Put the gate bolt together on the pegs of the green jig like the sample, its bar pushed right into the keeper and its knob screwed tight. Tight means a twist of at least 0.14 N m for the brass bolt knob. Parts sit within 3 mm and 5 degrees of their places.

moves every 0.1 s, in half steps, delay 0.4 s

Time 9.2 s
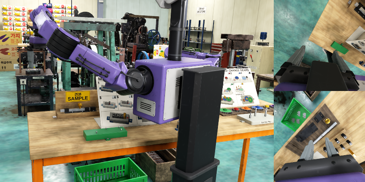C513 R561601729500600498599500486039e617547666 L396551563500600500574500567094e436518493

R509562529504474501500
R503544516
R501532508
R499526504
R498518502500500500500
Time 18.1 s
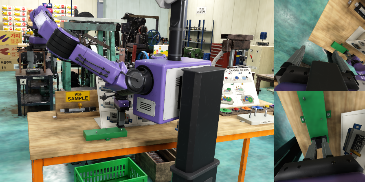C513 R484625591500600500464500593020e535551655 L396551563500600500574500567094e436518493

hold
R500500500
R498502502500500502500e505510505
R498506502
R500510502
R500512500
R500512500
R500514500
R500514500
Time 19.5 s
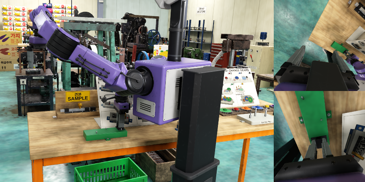C513 R484629591499600500464500593020e535554655 L396551563500600500574500567094e436519493

hold
R500500500
hold
hold
hold
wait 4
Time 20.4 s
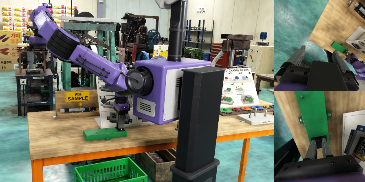C513 R484629591499600500464500593020e535554655 L396551563500600500574500567094e436519493

R500500500500500500517
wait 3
R500496500
R502480500
R502456502500504500500
R506418511500516500500
R510388523500530500500e529424513
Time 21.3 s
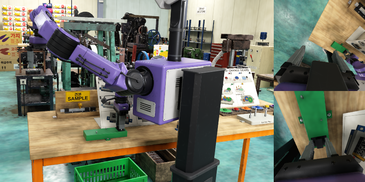C513 R484629591499600500464500593037e535554655 L396551563500600500574500567094e436519493

R516372548500544498500e551412524
R522370569500554498500e570412531
R526374585500562498500e582412531
R530380592500566498500
R532382596499570496500
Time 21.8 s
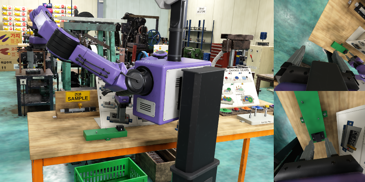C513 R485617593499600500472499596037e537547656 L396551563500600500574500567094e436519493

R537386601499574496500
R538390605499576496500
R539396611499580496500e603442507
R539402615499582496500
R539410623499586496500
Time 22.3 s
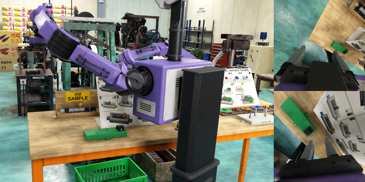C513 R489594609500600500513500599037e552531662 L396551563500600500574500567094e436519493

R539420627499588496500
R540428633497588496500
R546442640498590498500e581486497
R549454648498590498500e575496498
R550474652498592498500e565506501
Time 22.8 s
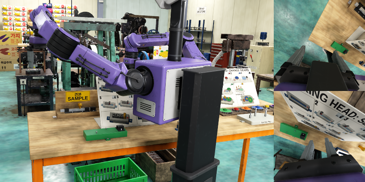C513 R496575630501600499561500579037e572519663 L396551563500600500574500567094e436519493

R550494652498592498500e553510503
R549514650500592498500e546516507
R549530646500590498500e540522510
R548546644500590498500
R548558640498590498500
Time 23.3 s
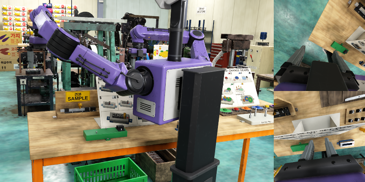C513 R505565657501600496595501532037e587516663 L396551563500600500574500567094e436519493

R545572636498588500500
R542582631498586500500
R541594623500582500500
R537600615500580500500e501542518
R536608610500578500500e497548521
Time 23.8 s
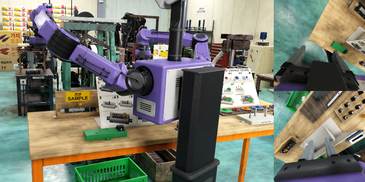C513 R513572684499600494596500474037e594520665 L396551563500600500574500567094e436519493

R534614608500574502500e491546520
R534620606500570502500e481548521
R533624604500566502500e475548520
R530626594502562500500e467554522
R526622583502554500500
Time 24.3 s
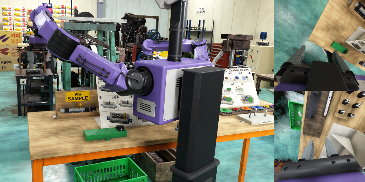C513 R520591708495600494566499425037e595529669 L396551563500600500574500567094e436519493

R518608560502542500500
R512590538502530502500
R505566519
R503548508
R500534502502504500500
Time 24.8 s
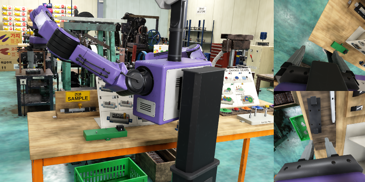C513 R525614726493600496533499405037e589539672 L396551563500600500574500567094e436519493

R500526500
R498518500
hold
hold
hold
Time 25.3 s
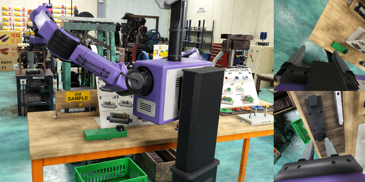C513 R526624728492600498525500403037e587542673 L396551563500600500574500567094e436519493

hold
R502508498
R502518498
R501530496
R499536494
R499536494
R499532496
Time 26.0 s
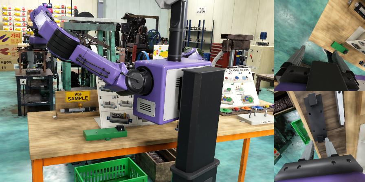C513 R526626728492600498525500403037e586543673 L396551563500600500574500567094e436519493

R500524498
R500518498
hold
hold
hold
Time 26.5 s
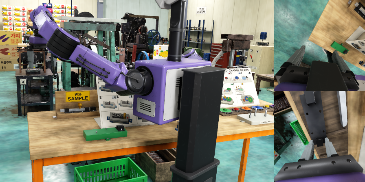C513 R526632727492600498525500403037e585545674 L396551563500600500574500567094e436519493

hold
R500500500500500500462
hold
hold
hold
